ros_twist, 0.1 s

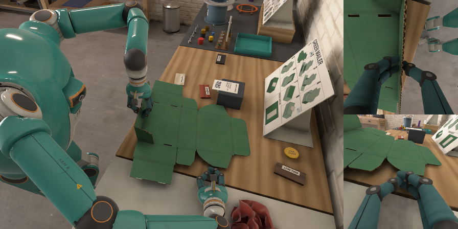R 587 -296 26, 25 90 -34, 97 -22 13, 0, tips 0 -2 142, 12 0 145, -12 0 145. L 376 -34 99, 0 0 -100, -95 30 0, 0, tips 0 6 145, 12 -9 147, -12 -8 146. Base. Camera 363 -716 742, 14 70 -70, 98 -18 1

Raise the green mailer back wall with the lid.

right_twist: {linear: {x: 0.000, y: 0.000, z: 0.000}, angular: {x: 0.00, y: 0.00, z: 0.00}}
right_gripper: {position: 0.000}
right_thumb: {thumb_x: 0.000, thumb_y: 0.000, thumb_z: 0.000}
right_index: {index_x: 0.000, index_y: 0.000, index_z: 0.000}
right_middle: {middle_x: 0.000, middle_y: 0.000, middle_z: 0.000}
left_twist: {linear: {x: 0.002, y: -0.011, z: 0.107}, angular: {x: 0.00, y: 0.00, z: 0.00}}
left_gripper: {position: 0.000}
left_thumb: {thumb_x: 0.000, thumb_y: 0.000, thumb_z: 0.000}
left_index: {index_x: 0.000, index_y: 0.000, index_z: 0.000}
left_middle: {middle_x: 0.000, middle_y: 0.000, middle_z: 0.000}
cmd_vel: {linear: {x: 0.000, y: 0.000}, angular: {z: 0.00}}
